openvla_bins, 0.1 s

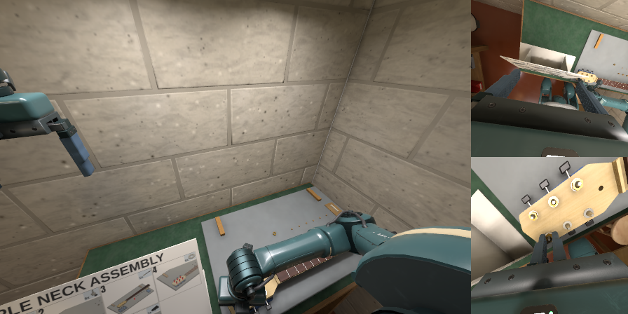R 13 411 438, -2 85 53, 100 1 2, 12. L -315 31 253, 0 85 53, 93 -20 32, 110. Base. Head -22 32. Camera 649, 0 -85 -53

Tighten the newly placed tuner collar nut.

128 128 128 127 164 151 18 128 128 128 128 128 128 255 128 128 128 128 128
